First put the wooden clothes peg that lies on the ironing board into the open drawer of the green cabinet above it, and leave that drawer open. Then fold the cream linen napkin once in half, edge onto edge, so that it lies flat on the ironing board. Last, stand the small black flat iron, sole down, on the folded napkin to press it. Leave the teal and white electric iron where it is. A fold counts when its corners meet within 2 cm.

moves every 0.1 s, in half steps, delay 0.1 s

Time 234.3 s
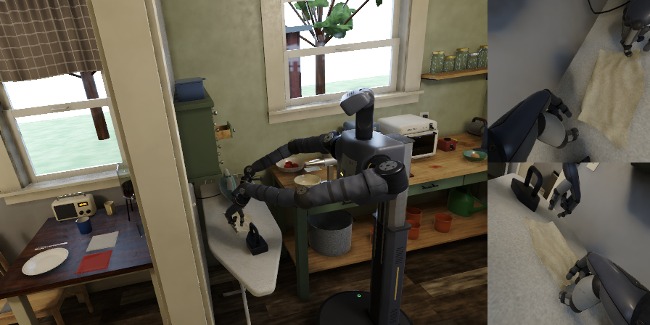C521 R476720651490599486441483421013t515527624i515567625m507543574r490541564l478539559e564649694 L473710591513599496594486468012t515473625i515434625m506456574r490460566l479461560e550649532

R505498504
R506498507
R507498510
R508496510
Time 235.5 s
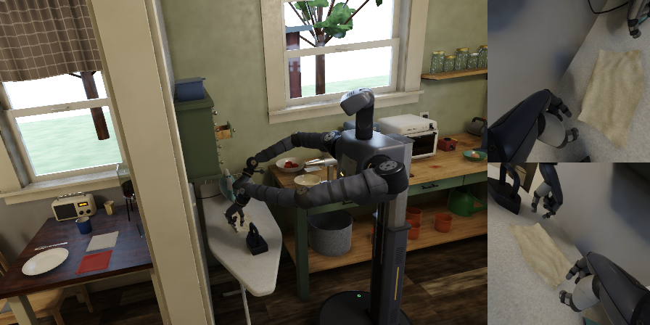C521 R478707654493600494424491436013t515527624i515567625m507543574r490541566l479539559e569639699 L473710591513599496594486468012t515473625i515434625m506456574r490460566l479461560e550649532

R498486499501508498500
hold
hold
hold
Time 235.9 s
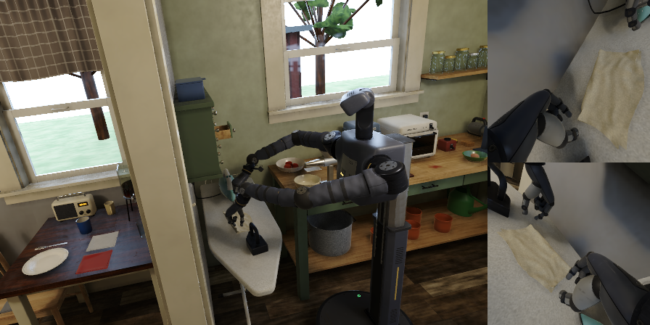C521 R477703654494600496419493442013t515527624i515567625m507543574r490541566l479539559e570638700 L473710591513599496594486468012t515473625i515434625m506456574r490460566l479461560e550649532

R498508495504490495500 L508500506501504503500
R495520491511482490500 L518502515502510505500
R491528485515478487500e457512474 L528506521505514509500
R490534484516474485500 L534508526504516511500e499514464
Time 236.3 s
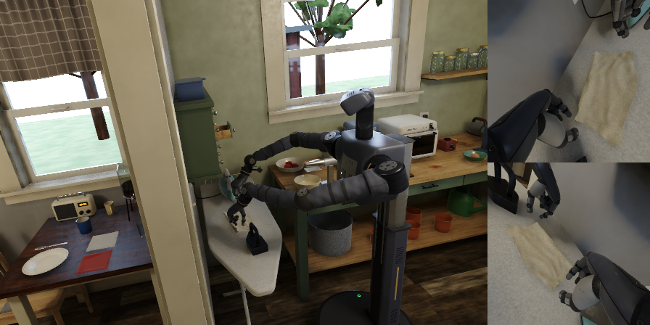C521 R477706653499600500424500435013t515527624i515567625m507543574r490541566l479539559e567639698 L475710593510599496592489464012t515473625i515434625m506456574r490460566l479461560e550651530

R490534484516472485500 L537508530504516511500
R491536485516474485500 L535508529505516509500
R495538491511484490500 L529514524506514507500
R500536496504492495500 L521520516504512506500
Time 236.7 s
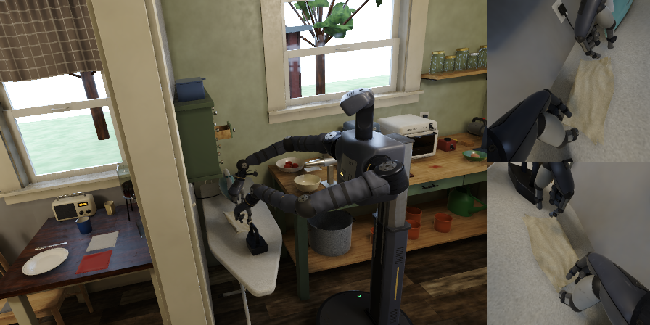C521 R475714650509599512439515422013t515528624i515567625m507543574r490541566l479539559e556643691 L483712599502600499588497453012t515473625i515434625m506456574r490460566l479461560e550654523

R503530503 L514526508
R505520509 L507526503
R506510516502500501500 L503524503
R507504519 L502524501
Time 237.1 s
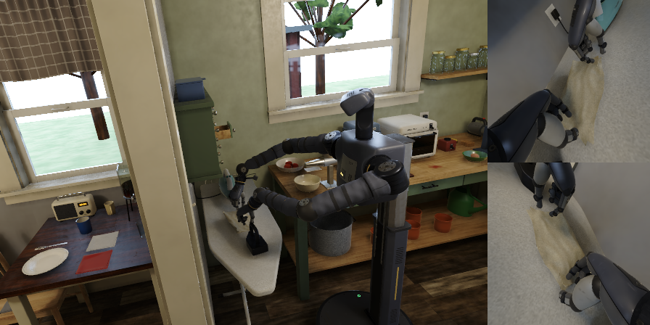C521 R476719651510599513441517421013t515528624i515567625m507543574r490541566l479539559e555646688 L485718601500600500586500449012t515473625i515434625m506456574r490460566l479461560e551658523

R507504514 L501522498
R506508507 L500518500
R502506505 L503510503
R502502505 L506504507
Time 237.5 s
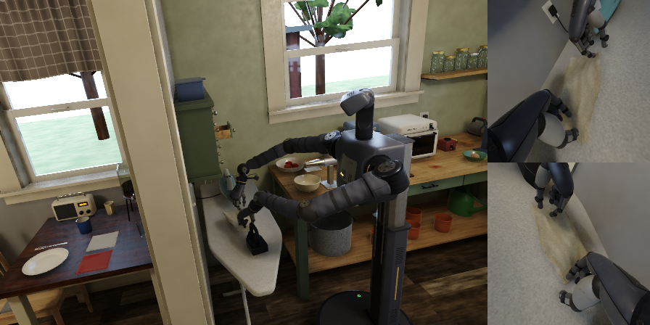C521 R477721654510599514441517421013t515528624i515567625m507543574r490541566l479539559e556646690 L485722601500600500586500449013t514473625i515434625m506456574r490460566l479461560e552660524

R501500507 L507504510
R503500508 L509504509t502500500
R502496505 L506504505
R503492503 Lt503501500
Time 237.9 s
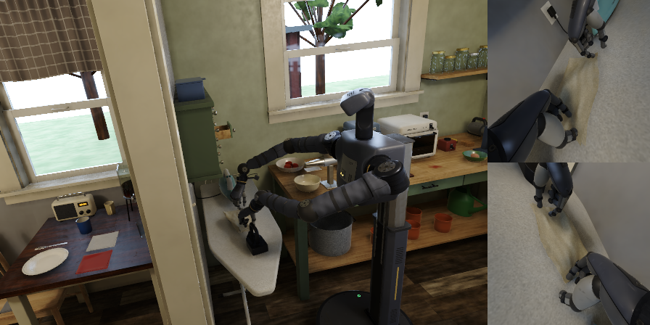C521 R477721655510599514441517421013t515528624i515567625m507543574r490541566l479539559e557646690 L486722603500600500586500449012t513472624i515434625m506456574r490460566l479461560e552660525

R504492506
R506498511 Lt503501500
R507500514
R508498512 L502500501t503501500
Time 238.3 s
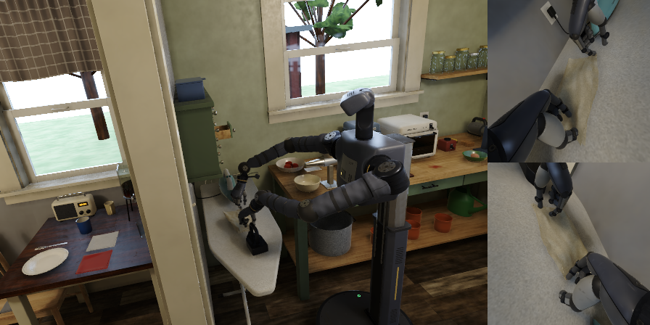C521 R478720657510599514441517421013t515528624i515567625m507543574r490541566l479539559e558645691 L486722603500600500586500449012t515472624i515434625m506456574r490460566l479461560e552660525

R503488508 L497488497i500499501
R501474503 L493472492
R501460498 L488456488t499500500
R501454498 L489448486t498500500e489472482
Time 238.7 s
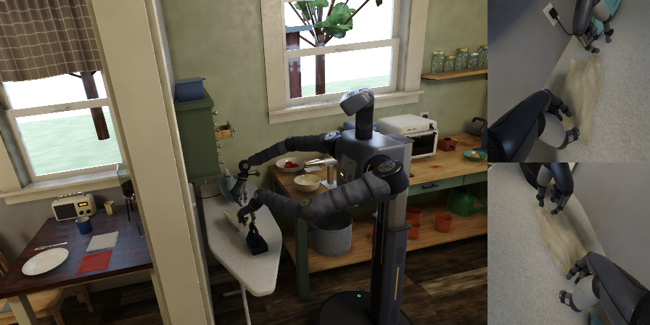C521 R479716658510599514441517421013t515528624i515567625m507543574r490541566l479539559e559644692 L485718602500600500586500449013t517473624i515433626m506456574r490460566l479461560e552659524

R500460500 L491456487i500501499e490474484
R500474500 L493470492500502500500e493482490
R500486500 L497486497
hold
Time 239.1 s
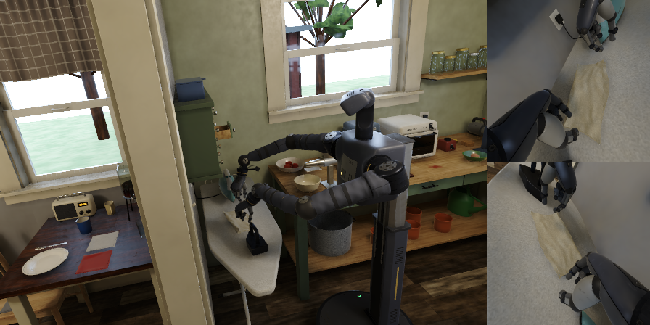C521 R479709658510599514441517421013t515528624i515567625m507543574r490541566l479539559e560641694 L483710600500600500586500449013t515473624i515434625m506456574r490460566l479461560e550654521

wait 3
Rt500498501i500502501m500500502
Rt500489502i500512502m499501512r500499505l500499501
Rt500476502i502524502m498516536r499503529l501497516
Rt500467499i502532499m496547547r496530552l499512540
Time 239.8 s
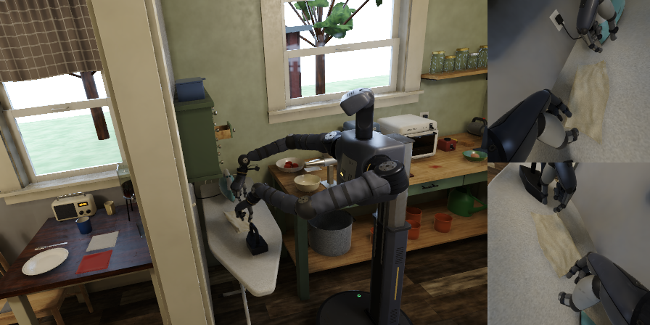C521 R479708658510599514441517421022t515521626i515574627m506543581r490540569l479539560e560641694 L483710600500600500586500449013t515473624i515434625m506456574r490460566l479461560e549654521

Rt500471497i504526497m498559537r495559549l494545546
Ri505515497m500547516r498557527l492566526
Rm501520501r501538505l495550505
Rm501508499r502517498
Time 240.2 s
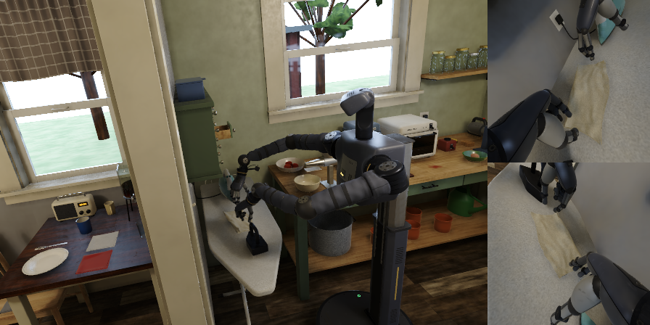C521 R479708658510599514441517421096t515489624i520603625m504602626r486595624l472589608e560641694 L483710600500600500586500449013t515473624i515434625m506456574r490460566l479461560e549654521

Rl500508496
Ri500499500m500499500r500503499l500503499
R501492494t500508501i500491501m500488500r500492499l500494503 L500486496501498503500
R503478484498502499500t500511501i500488500r500489500 L503466488501496503500
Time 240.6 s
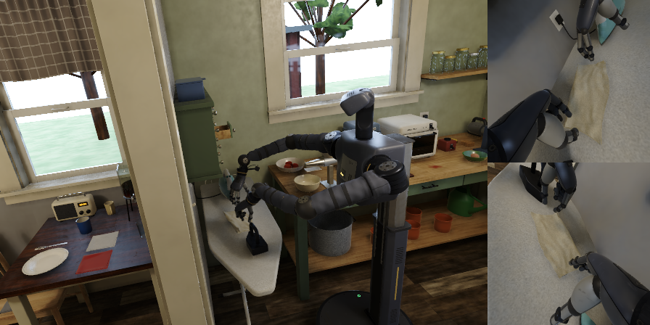C521 R479708658510599514441517421096t515488623i521603625m504604625r488606622l472602603e560641694 L483710600500600500586500449013t515473624i515434625m506456574r490460566l479461560e549654521

R506458472497506501500t500515501i500491500m500488500r500489500l500493504 L506440481501492503500e491472465
R509440460498508504500t500512500i500491499m500488500r500488500l500490503 L511416472503490503500e484444453
R511428452498508504500t500512500i500489500m500489500r500489500l500490502 L515402463504488506500e486438443
R511424446497508503500t500504500i500496500m500499500l500494501 L519402454502488505500e492444439
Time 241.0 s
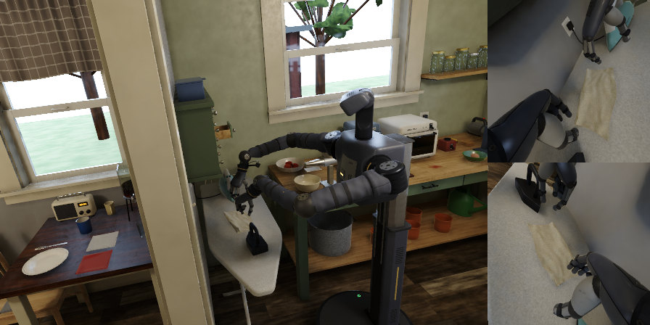C521 R480699652509599512437515424069t515505624i521589625m504587625r488590622l472590609e561639695 L485695595496600502589504454013t515473624i515434625m506456574r490460566l479461560e547648514

R510428439497508503500t500508500i500495500m500499500r500494500l500497500e496480500 L526414442502486505500
R512438431497510503500t500501500i500499500m500499500r500497500e489482495 L534430425503484503500
R515452419497510503500t500505500i500496500m500496500 L540448411501482503500
R518470412497510503500t500501500i500498500 L547468401499482502500
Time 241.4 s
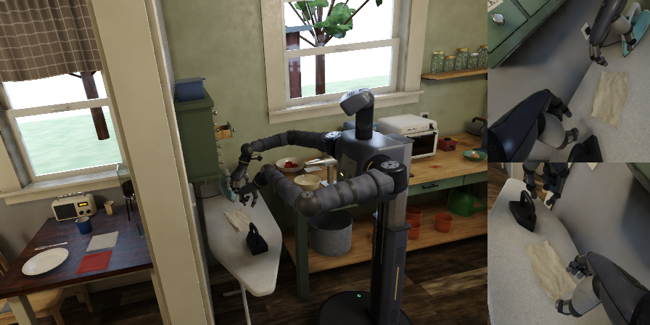C521 R482684638507599509432512428058t515511624i521583625m504584625r488583622l472585609e561634695 L491678582492600503593509464013t515473624i515434625m506456574r490460566l479461560e547638498

R518486407497508503500t500503500i500498500m499500500 L548478399499482502500e535510408
R516494406497508503500t500499500i501500500m500499500 L548482399499484502500
R517498404497508503500i500501500 L550484400499484502500
R519500405497510503500i500501500m500499500 L550484400499482502500
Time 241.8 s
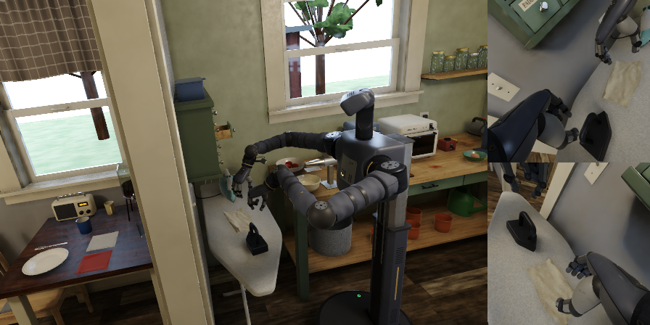C521 R486681617506600506427508432054t515513624i521582625m504583625r488583622l472585609e555635691 L501672560489599502596512476013t515473624i515434625m506456574r490460566l479461560e554638479

R519500405497510503500e458502461 L551484398499482502500
R519500405498508504500 L549484397499482502500
R519498405498508504500 L548482399502482501500e570490422
R519498405497510503500 L550482400502484501500e578484425
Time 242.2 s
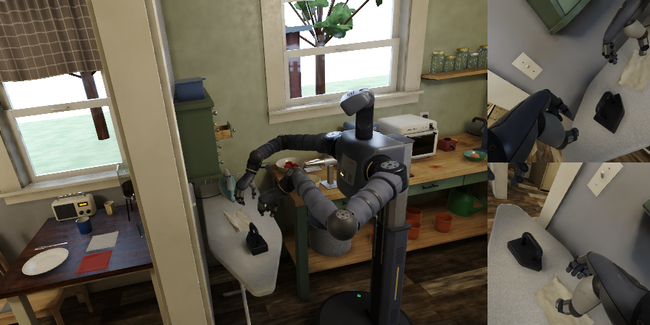C521 R490681597504600504422506437055t515512624i521582625m504582625r488583622l472585609e546636682 L511669538486599501598514490013t515473624i515434625m506456574r490460566l479461560e566638461

R519498405496510505500 L550484400499484502500
R519500405496508505500 L550484400499482502500
R517500409497508503500 L546482402499482502500
R516500415497508503500 L544484408499484502500
